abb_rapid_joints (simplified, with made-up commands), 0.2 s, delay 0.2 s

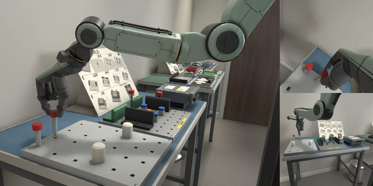R joints 24 25 73 -17 -65 29, 674 -301 930, 0 0 -100, 64 -77 0, 9, tips 20 36 148, 21 75 150, 8 52 81, -13 49 72. Torso joints 789. Base. Camera 737 384 1157, -44 -87 -24, -90 44 5
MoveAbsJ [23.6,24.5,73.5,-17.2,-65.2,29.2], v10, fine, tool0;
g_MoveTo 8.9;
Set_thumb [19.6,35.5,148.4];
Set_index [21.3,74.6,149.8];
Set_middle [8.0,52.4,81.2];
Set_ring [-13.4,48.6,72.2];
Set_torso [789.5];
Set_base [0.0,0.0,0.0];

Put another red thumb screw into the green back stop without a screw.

MoveAbsJ [32.7,19.6,85.2,0.3,-67.9,-0.8], v400, fine, tool0;
g_MoveTo 0.0;
Set_thumb [21.5,54.0,143.3];
Set_index [24.3,56.6,143.8];
Set_middle [8.0,53.5,76.2];
Set_ring [-13.4,50.3,67.6];
Set_base [0.1,0.0,0.0];
